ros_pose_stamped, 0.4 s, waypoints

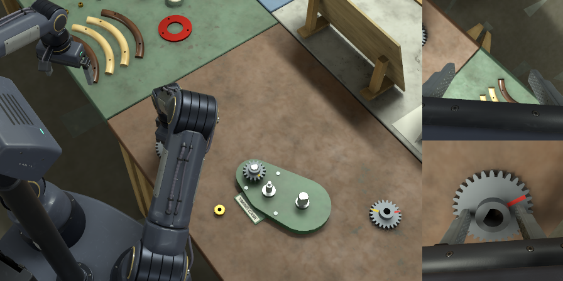R 454 36 26, 0 0 -100, -100 -9 0, 65. L 383 301 250, 0 0 -100, -26 97 0, 108. Camera -258 -590 1569, 43 30 -85, 53 -85 -4
right_pose: {position: {x: 0.4535, y: 0.0356, z: 0.0263}, orientation: {x: -0.737, y: 0.676, z: -0.001, w: 0.000}}
right_gripper: {position: 0.0650}
left_pose: {position: {x: 0.3829, y: 0.3013, z: 0.2497}, orientation: {x: 0.132, y: -0.991, z: 0.001, w: 0.002}}
left_gripper: {position: 0.1079}

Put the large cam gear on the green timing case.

right_pose: {position: {x: 0.4536, y: 0.0357, z: 0.0267}, orientation: {x: -0.736, y: 0.676, z: 0.002, w: -0.001}}
right_gripper: {position: 0.0280}
left_pose: {position: {x: 0.3826, y: 0.3015, z: 0.2506}, orientation: {x: 0.136, y: -0.991, z: 0.001, w: 0.002}}
